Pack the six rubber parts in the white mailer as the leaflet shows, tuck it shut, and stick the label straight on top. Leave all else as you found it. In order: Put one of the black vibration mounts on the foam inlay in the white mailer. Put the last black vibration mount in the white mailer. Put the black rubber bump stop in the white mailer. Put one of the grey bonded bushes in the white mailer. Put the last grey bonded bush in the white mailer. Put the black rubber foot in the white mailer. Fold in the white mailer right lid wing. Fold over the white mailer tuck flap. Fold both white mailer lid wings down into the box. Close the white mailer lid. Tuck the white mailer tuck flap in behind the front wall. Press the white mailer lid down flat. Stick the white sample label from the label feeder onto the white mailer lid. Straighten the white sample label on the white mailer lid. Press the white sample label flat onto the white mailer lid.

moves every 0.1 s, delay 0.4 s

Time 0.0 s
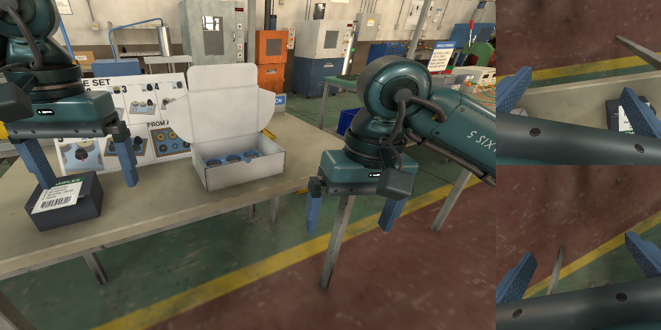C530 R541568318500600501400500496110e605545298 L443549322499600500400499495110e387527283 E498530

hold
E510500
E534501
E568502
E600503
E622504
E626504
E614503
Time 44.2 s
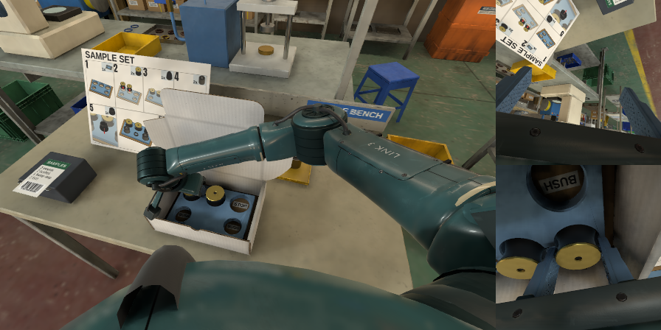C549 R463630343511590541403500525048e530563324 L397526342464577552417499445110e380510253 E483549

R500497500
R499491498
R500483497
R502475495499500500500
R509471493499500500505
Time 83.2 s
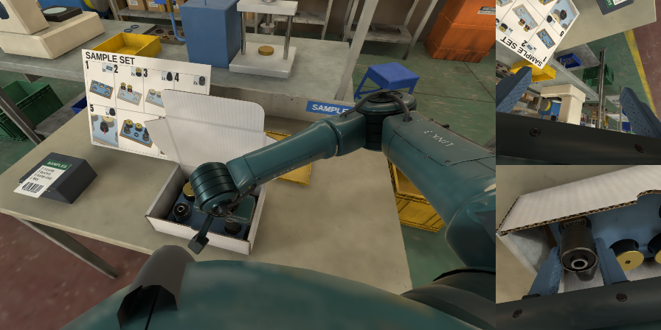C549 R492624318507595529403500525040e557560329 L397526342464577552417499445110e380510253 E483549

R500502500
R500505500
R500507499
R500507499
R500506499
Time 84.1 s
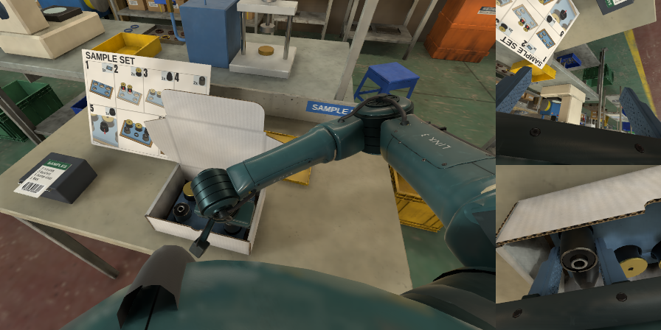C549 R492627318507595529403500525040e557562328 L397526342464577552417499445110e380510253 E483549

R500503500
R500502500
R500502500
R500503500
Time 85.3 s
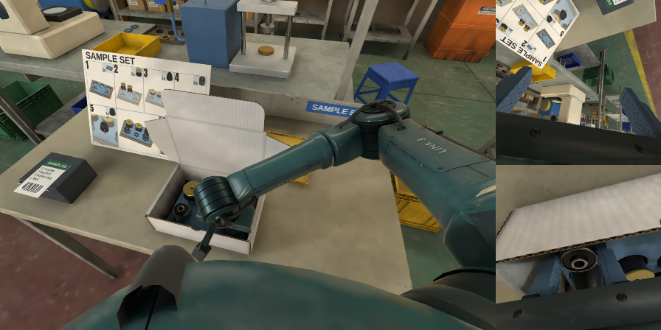C549 R492631318507595529403500525040e557564327 L397526342464577552417499445110e380510253 E483549

R500500500500500500515
R500500500500500500508
hold
R500500500
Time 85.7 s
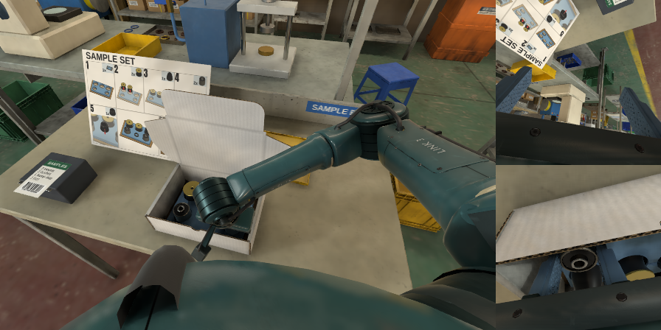C549 R492632318508595530403500525040e557564328 L397526342464577552417499445110e380510253 E483549

R500497500
R501490500
R501481500
R501472500
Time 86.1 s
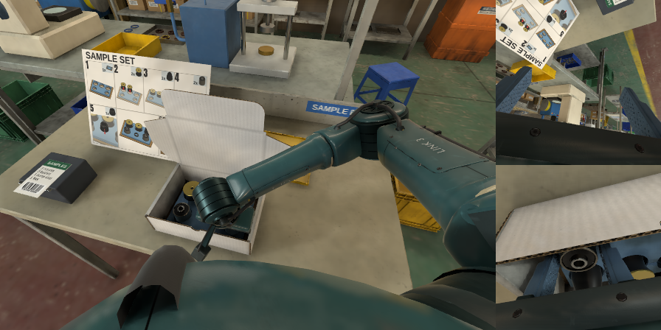C549 R492632318508595530403500525048e557564327 L397526342464577552417499445110e380510253 E483549

R505467501500500500505
R513467502500499500500
R522470504500497500500
R529474506500496500500
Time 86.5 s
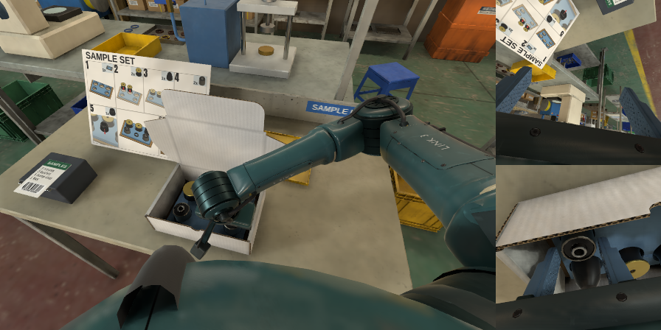C549 R492624317507595530403500525048e557560329 L397526342464577552417499445110e380510253 E483549

R533476508500496499500
R534477510501496499500
R535479511501495499500
R536483511501495500503
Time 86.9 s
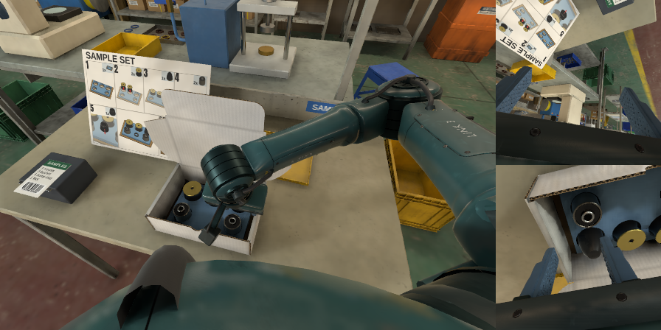C549 R500611319506595530402499521053e567552329 L397526342464577552417499445110e380510253 E483549

R537486511501494500500
R538487512501492499496
R539489513501491499500
R539491514502491500500
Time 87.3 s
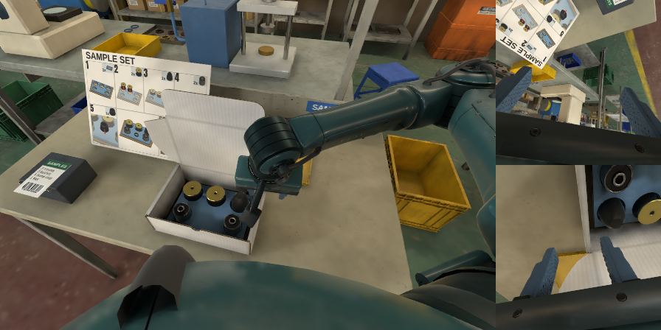C549 R515602323504595532401500514056e586545325 L397526342464577552417499445110e380510253 E483549

R536493517502491500500
R532494522502491500500
R527497528501491500500
R522501534501491500500
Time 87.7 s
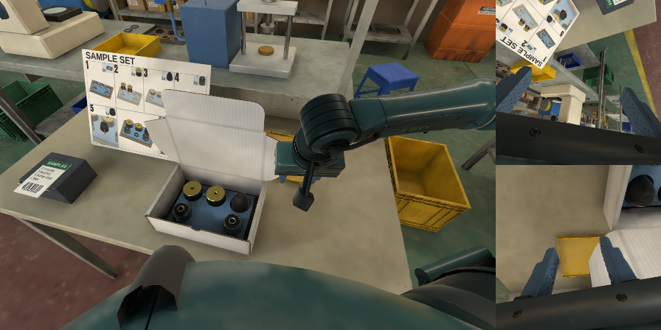C549 R532598329500594534400500502052e606541311 L397526342464577552417499445110e380510253 E483549

R516504537502491500500
R512506539502492500500
R505507538502493500500
R495510537501494500500
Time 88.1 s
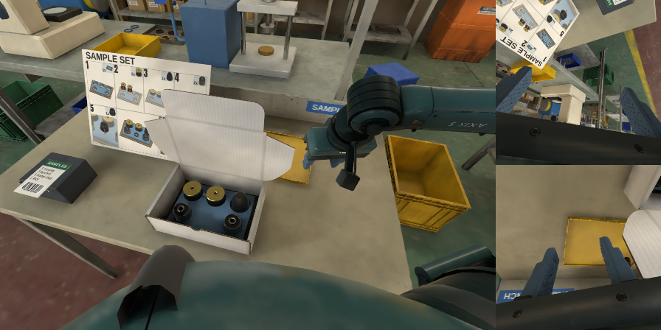C549 R544597342495593535401499487052e617540299 L397526342464577552417499445110e380510253 E483549

R487513536501495500503e482502523
R482514537501497500500
R480513537502497500500
R480514536502497500495
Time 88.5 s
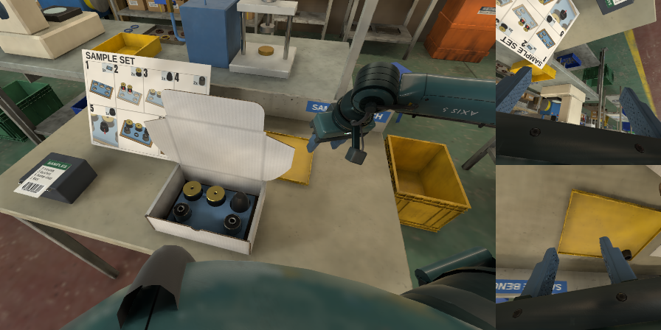C549 R546600356491593536402499478052e615541301 L397526342464577552417499445110e380510253 E483549

R480514534501497500500
R478514532501498500500
R475514529501498500500
R472516526
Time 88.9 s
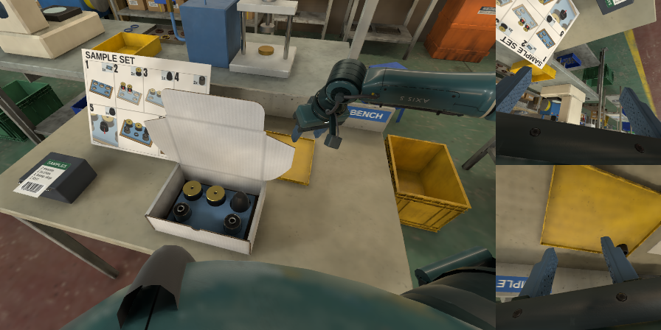C549 R538605372489592537404500473052e606542312 L397526342464577552417499445110e380510253 E483549

R470517525500499500500
R469517524500498500500
R469518524501498501503
R470518525
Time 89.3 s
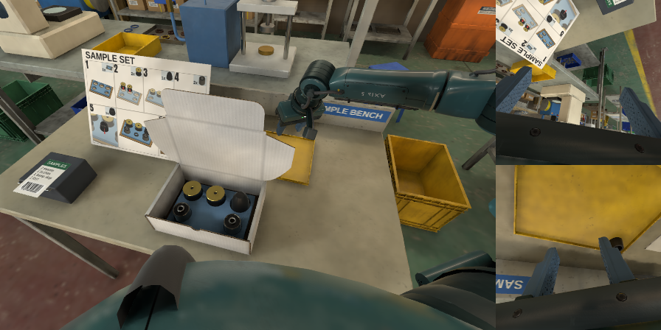C549 R528612385489592537405500470050e593546321 L397526342464577552417499444110e380510253 E483549

R471518524500499500496
R472517522
R477515519500499500500
R482512515
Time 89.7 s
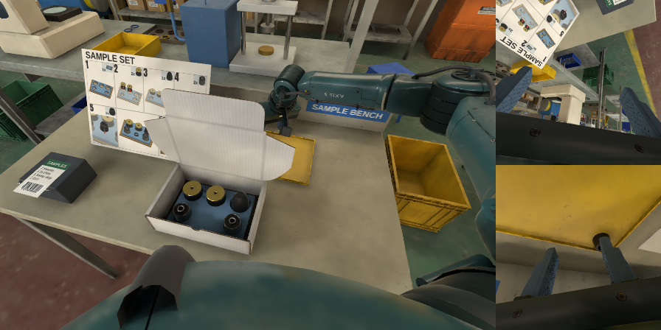C549 R514620397487592537405500468053e577551327 L397526342464577552417499444110e380510253 E483549

R488507511
hold
R499501501
hold
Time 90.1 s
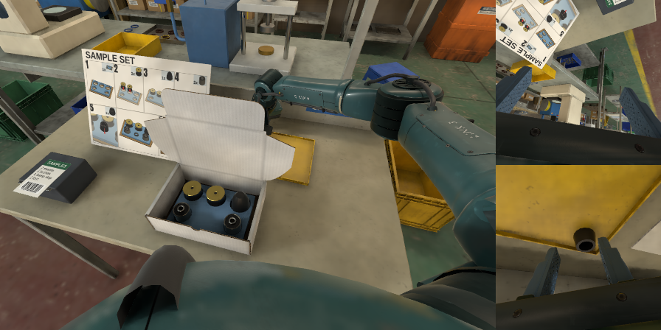C549 R506626404487592536406500467048e561555330 L397526342464577552417499444110e380510253 E483549

hold
R499503501
R499506503501499500503
R497508505
